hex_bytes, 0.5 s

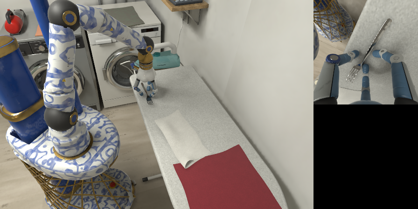R -44 684 813, 1 100 0, 95 -1 30, 38, tips 0 -27 146, 24 14 146, -23 14 146. Camera 1578, 0 69 73, 100 0 0

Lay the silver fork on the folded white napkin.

800801800800800800CE58008428047C37DE8038367E5803
